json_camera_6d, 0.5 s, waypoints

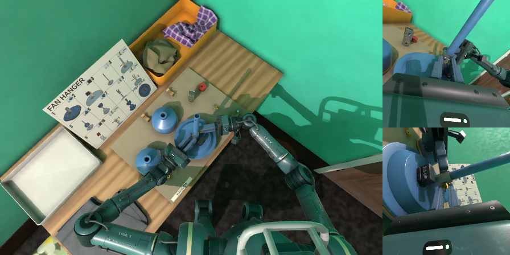R 41 9 986, -98 17 6, -12 -41 -91, 12. L 2 50 971, 66 -72 22, 71 49 -51, 18. Base. Camera 1059, 0 -30 -95
{"right": {"position": [0.041, 0.009, 0.986], "rotation": [0.125, 0.899, -0.420, -0.124, -0.406, -0.905], "gripper": 0.012}, "left": {"position": [0.002, 0.050, 0.971], "rotation": [-0.259, -0.493, -0.830, 0.707, 0.489, -0.511], "gripper": 0.018}, "base": [0.000, 0.000, 0.000]}

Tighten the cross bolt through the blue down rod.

{"right": {"position": [0.041, 0.009, 0.986], "rotation": [0.125, 0.899, -0.421, -0.124, -0.406, -0.905], "gripper": 0.000}, "left": {"position": [0.002, 0.050, 0.971], "rotation": [-0.745, -0.666, 0.044, 0.114, -0.193, -0.975], "gripper": 0.018}, "base": [0.000, 0.000, 0.000]}
